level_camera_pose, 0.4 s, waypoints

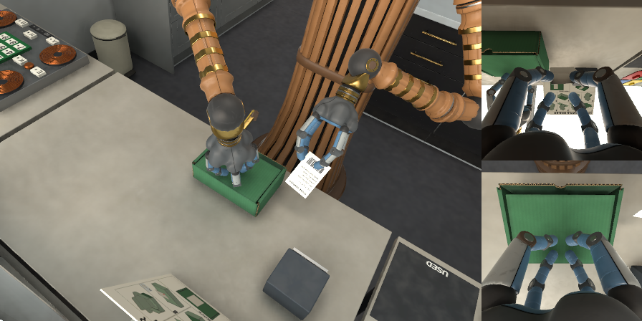R 54 772 585, 14 97 19, 20 17 -97, 30, tips 0 -25 179, 25 0 179, 0 24 179, -25 0 179. L 268 705 590, -38 74 -55, 88 48 4, 50, tips 0 35 179, 35 0 179, 0 -34 179, -35 0 179. Base. Camera 871, 7 78 63, 100 -10 0
R513693396514597519520517403030t500500500i500500500m500500500r500500500 L567676398462574445588548504050t500500500i500500500m500500500r500500500 B500500500

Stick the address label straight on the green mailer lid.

R512690395514597520520517404043m500513505r485499506 L560674400464569438587550505049t500499500m500501500r499500500
